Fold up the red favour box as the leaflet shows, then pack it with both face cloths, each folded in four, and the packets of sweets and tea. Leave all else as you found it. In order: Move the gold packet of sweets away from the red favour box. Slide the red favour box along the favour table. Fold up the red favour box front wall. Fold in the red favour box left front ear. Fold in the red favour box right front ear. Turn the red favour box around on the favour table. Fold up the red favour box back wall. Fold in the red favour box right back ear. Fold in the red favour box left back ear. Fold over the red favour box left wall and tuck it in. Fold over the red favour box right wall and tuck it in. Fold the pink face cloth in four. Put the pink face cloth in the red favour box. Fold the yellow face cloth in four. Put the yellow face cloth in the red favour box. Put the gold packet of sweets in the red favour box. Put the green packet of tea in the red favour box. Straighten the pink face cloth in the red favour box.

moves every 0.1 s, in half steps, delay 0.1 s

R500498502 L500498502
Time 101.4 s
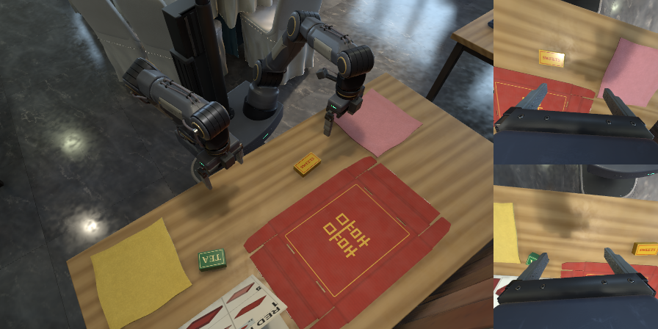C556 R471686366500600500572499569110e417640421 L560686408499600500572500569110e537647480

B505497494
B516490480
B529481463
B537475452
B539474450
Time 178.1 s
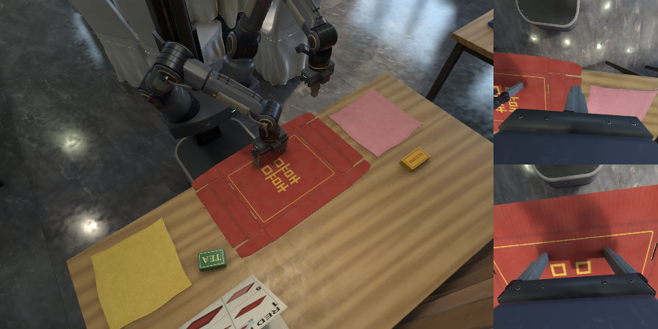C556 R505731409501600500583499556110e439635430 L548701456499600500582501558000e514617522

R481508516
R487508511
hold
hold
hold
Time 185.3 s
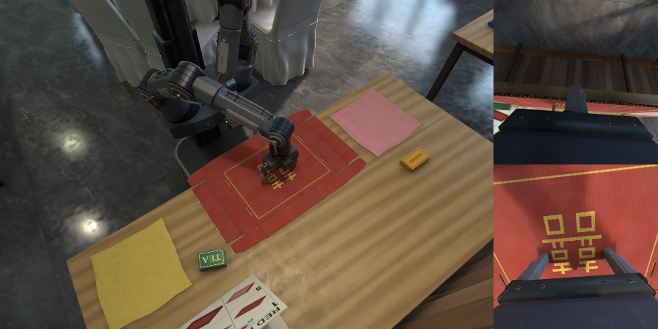C556 R513731391501600500583499556110e447648424 L489734431539571442583501556000e482620491

hold
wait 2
L502486496
L503478494
L505472493
L505474493
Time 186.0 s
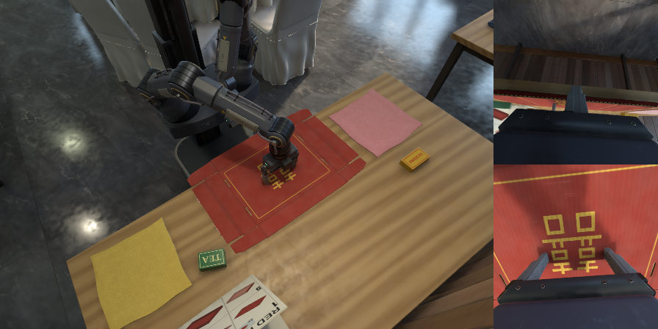C556 R513731391501600500583499556110e447648424 L489732431539571442583501556000e483619493

L507474491
L507476489
L509480489
L507484491
L505486491
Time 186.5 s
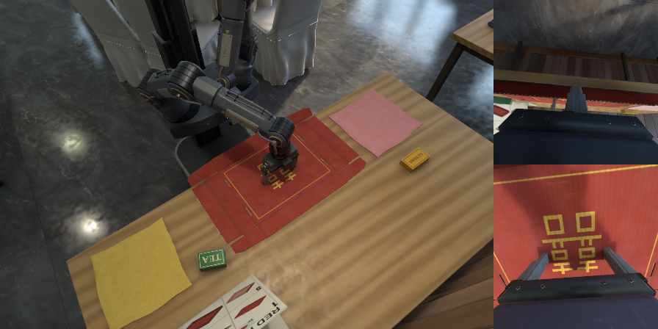C556 R513731391501600500583499556110e447648424 L490727429539571442583501556000e485617498

R500500500500500500500 L500500500500500500500
hold
hold
hold
hold
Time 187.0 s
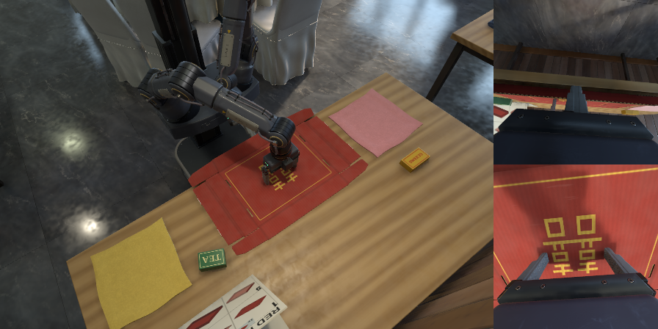C556 R514730390501600500583499556110e446648424 L491727429538572443583501556000e486617498

L495502509
L491506517
L488510527498500498500
L487512533
L485512533
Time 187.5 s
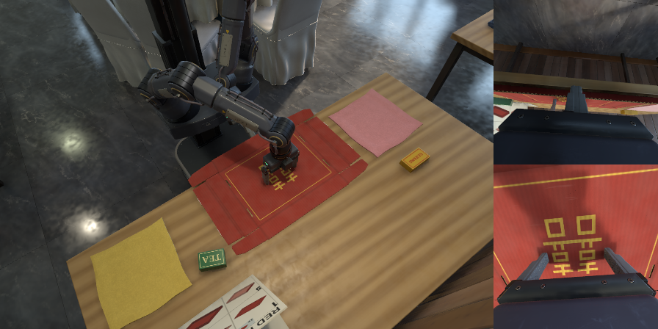C556 R513731391501600500583499556110e446648424 L490728432539572442583501556000e485617498

L487512531500502498500
R500498500 L492508525501506494500
R500494500 L496504518505510488508
R500490502 L501500512508516481500
R500486502 L507498507510518477510
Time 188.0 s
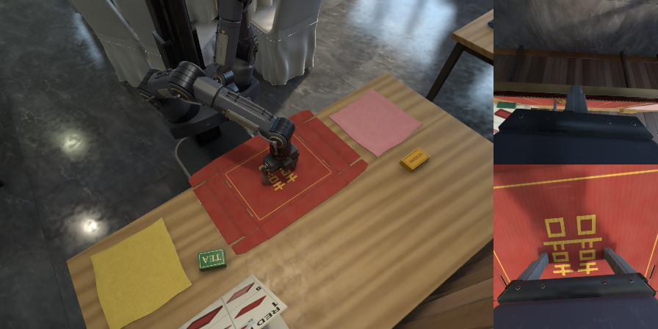C556 R513731391501600500583499556110e446648424 L487731438540570441585496553000e482617497

R500486502 L510496505510520475500
R498486500 L510494505512520475513
R496486500 L510494505512520473500
R492486499 L508494503512520475504
R481490492 L506496503510520475500
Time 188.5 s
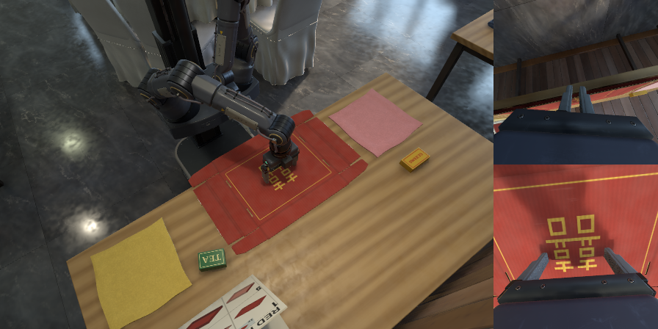C556 R513728391501600500583499556110e446646424 L490730440545567440589473536013e480617497

R470492485 L508494503510518475504e482502500
R462492477 L508494503510518475500e482500500
R458492476 L508492503512520475503
R453496474 L509492505512520475500
R451498474 L509494505510520475504
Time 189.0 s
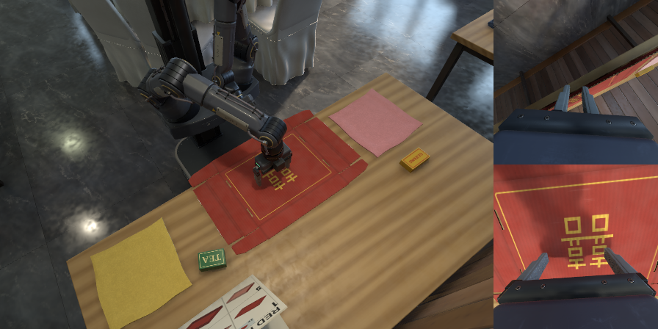C556 R506726386501600500583499556110e440643423 L492728440548562438585451517023e476618497

R449498472500500502500 L509494505510520473500
R451496474 L509494505510520475503
R449494472 L509494505512520475500
R451494474 L509492505512518475504
R462494479500500500500 L508492503512518475500
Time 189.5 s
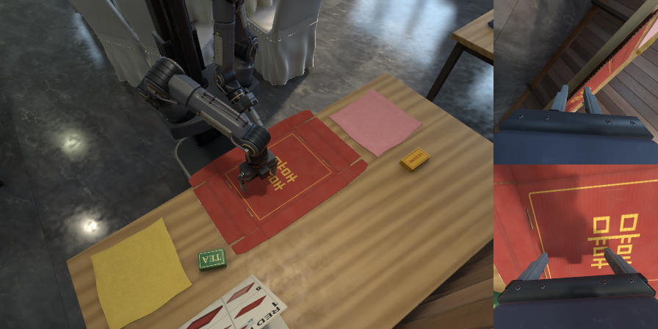C556 R493725379500600500583500556110e432640420 L495727441550557435573432497030e474618497

R473494486 L508494503510520475503
R487496493 L509494505510520475500e486504495
L509494507510520473504e484504495
L509492505512520475500e488502499
L509492505512520475503e492502499
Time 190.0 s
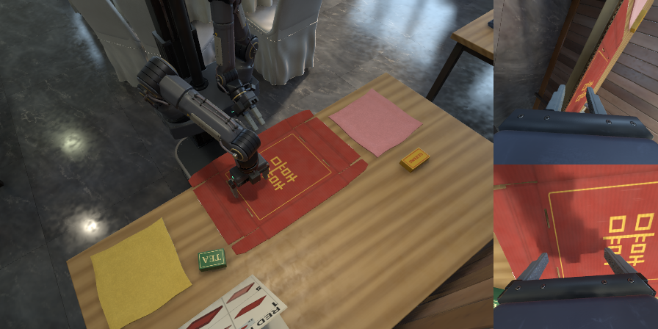C556 R487724376501600500583499556110e428639419 L497725442551552431554418478041e471618497

L508492503510520475500e494502499
L508494503510518475500e495504494
L506494503508516479500e498502496
L504496504507512485500
L502498504503506492500
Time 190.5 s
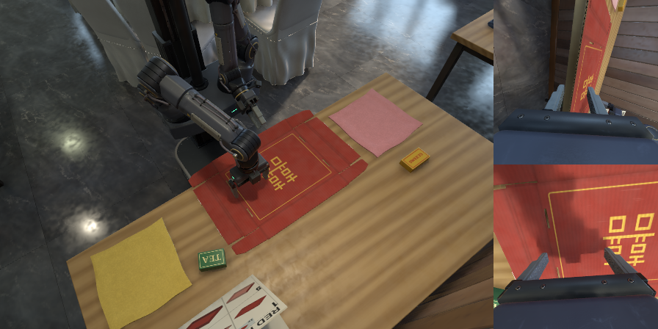C556 R488724376500600500583500556110e428639419 L499724442550548428530412463044e470618496

L500498502500502498505
R498498502 L500498502500500500500
hold
hold
L498498500500500500505
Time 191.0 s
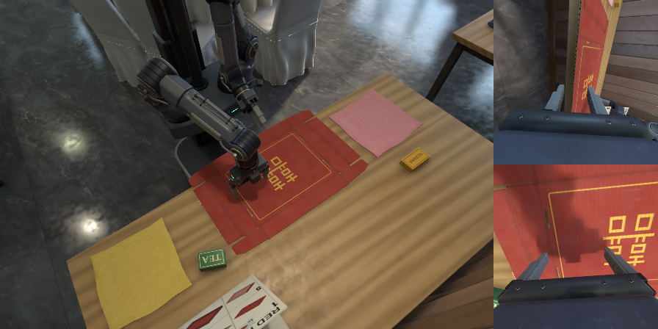C556 R487724376500600500583500556110e428638419 L500724443549547427526412461044e470618497

L498498500500500500497
hold
L500500502
L500500502498500500507
hold
hold
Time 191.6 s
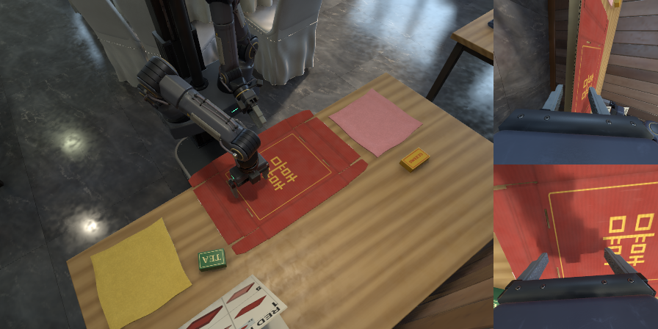C556 R487724376500600500583500556110e428638419 L500724443549547427527412461049e470619496

L504504496
L509508489498500498500
L513510483
L514510479498500496496
L518512476496500496500
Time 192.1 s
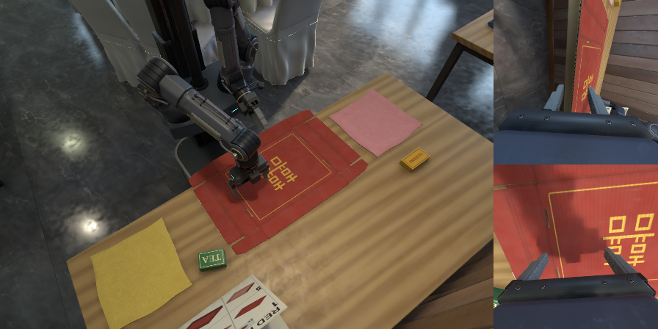C556 R487724376500600500583499556110e428638419 L501725440550546426526411462046e470621492

L518514474496500496500
L518516478496500498500
L516514478496500498500e501524464
L515512485496500498500e499522470
L511508487
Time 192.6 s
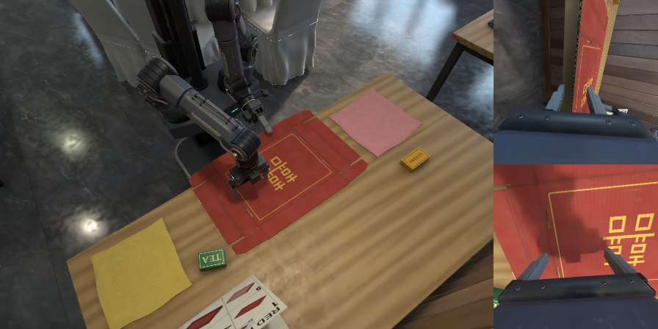C556 R487724376500600500583500556110e428638419 L506729434551542425524409465042e471626483

L506504495498502498503
hold
L498498502500500500500
L498498502500500500496
hold
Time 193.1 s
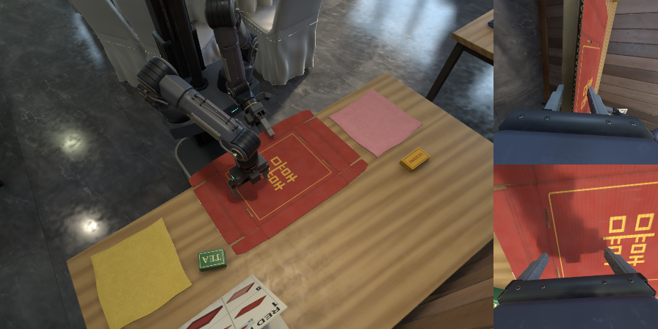C556 R487724376500600500583499556110e428638419 L507730432551541424523409466045e471628480

L500500502
hold
hold
hold
L500498502500500500460
hold
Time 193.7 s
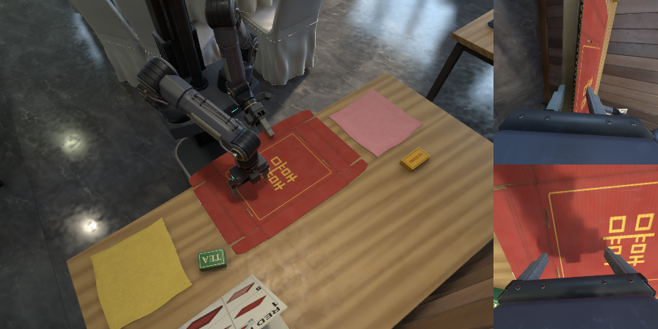C556 R487724376500600500583499556110e428638419 L507730432551541424522409466040e471628480

hold
hold
hold
hold
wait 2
L500494500509500505500
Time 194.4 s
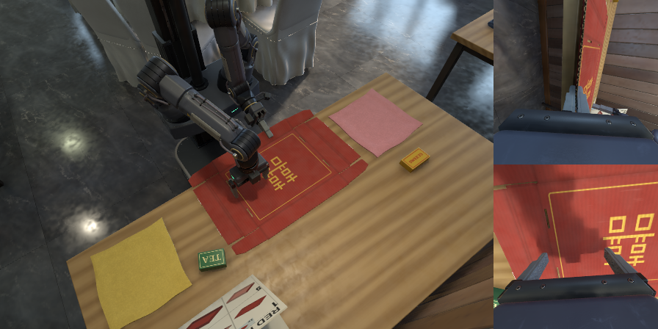C556 R487724376500600500583499556110e428638419 L507730432551541424522409466002e471628480

L500490500517500511500
L500490500526500516500
L500494500530498519500
L500496500532498521500e514464569
L502496502532500521500
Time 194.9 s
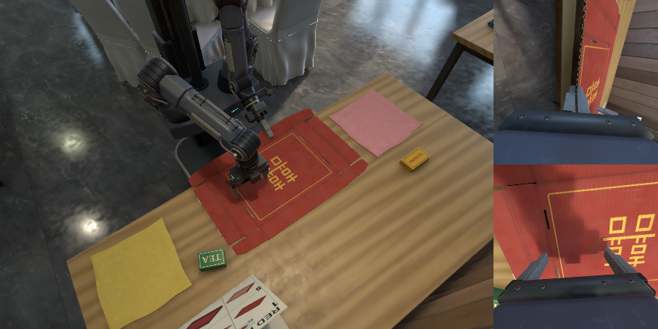C556 R487724376500600500583499556110e428638419 L507728432545559433533419451002e477620492

L502500504534500521500
L500504504536500523500e407504514
L500504500532500521500e334536485
L497494494524502516500
L497490494523500514500e356570459
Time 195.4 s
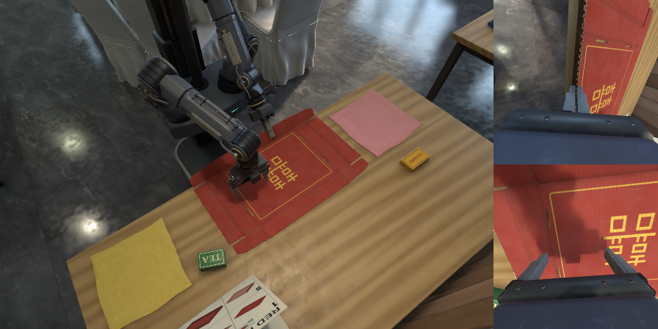C556 R487724376500600500583500556110e428638419 L508728431532581451545442432002e464618500

L500494498528500518500e413562452
L504498502532500521500
L504502502534500523500
L504502502534498521500
L504502500534498521500
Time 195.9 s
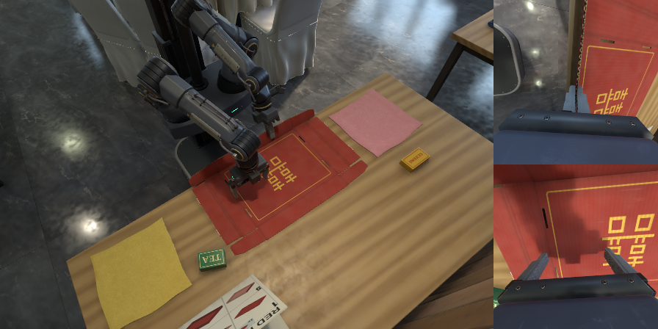C556 R487724376500600500583500556110e428638419 L508726430518594472552467421002e444631490

L504500500534498521500
L504500500534500521500
L504500500532500519500
L502500500519500512500
L500498502
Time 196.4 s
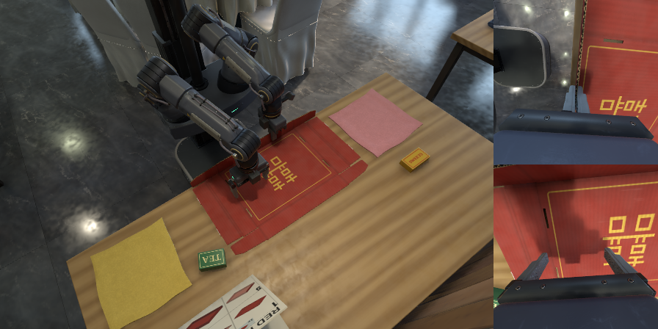C556 R487724376500600500583499556110e428638419 L509726429501600498555498417002e453636478

hold
hold
hold
L500500502
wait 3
L500500502511500507500
L500500500519500512500
